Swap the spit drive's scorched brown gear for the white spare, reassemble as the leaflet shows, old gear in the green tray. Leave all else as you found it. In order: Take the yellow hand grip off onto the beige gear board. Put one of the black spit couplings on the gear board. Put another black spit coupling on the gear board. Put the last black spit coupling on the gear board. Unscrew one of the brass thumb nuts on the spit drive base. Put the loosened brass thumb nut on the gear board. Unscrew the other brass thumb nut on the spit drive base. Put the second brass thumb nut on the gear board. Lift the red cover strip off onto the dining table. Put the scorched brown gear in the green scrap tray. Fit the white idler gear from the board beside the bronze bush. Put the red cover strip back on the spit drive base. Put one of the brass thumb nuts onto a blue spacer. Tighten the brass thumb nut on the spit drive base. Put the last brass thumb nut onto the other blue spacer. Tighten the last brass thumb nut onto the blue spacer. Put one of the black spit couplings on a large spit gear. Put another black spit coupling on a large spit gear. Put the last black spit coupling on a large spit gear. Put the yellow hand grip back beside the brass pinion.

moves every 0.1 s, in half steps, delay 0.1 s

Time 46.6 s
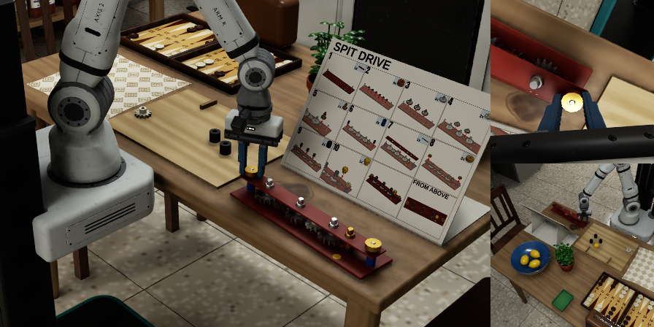C530 R511719615500600500402500519028e455588619

R503496499500380500500
R503496499500380500500
R503496499500380500500
R504496500500378500500
R504496500500378500500
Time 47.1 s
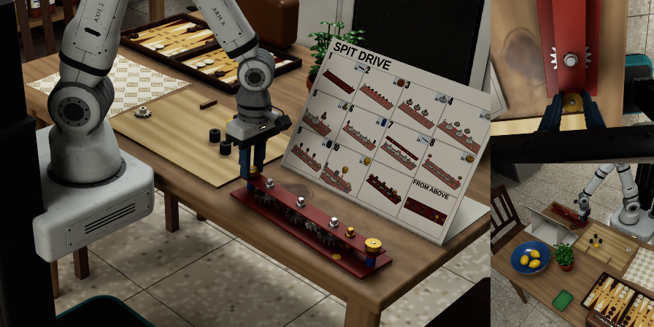C530 R511719615500600500436500423028e455588619

R504496500500378500500
R504496500500380500500
R504496500500380500500
R504496500502378501500
R504496500502378501500
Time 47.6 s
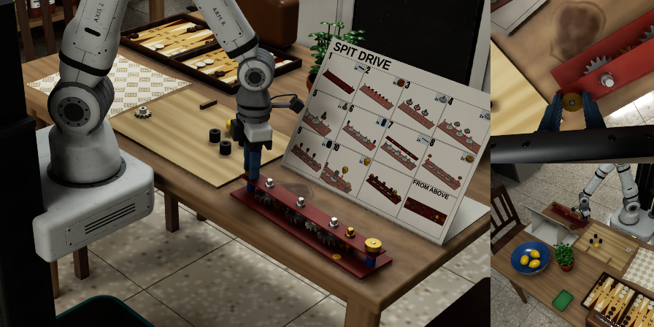C530 R511719614500600500546500411028e455588619

R504496502502380501500
R504496502500380500500
R504496502502378501500
R504496502502378501500
R504496502502378501500
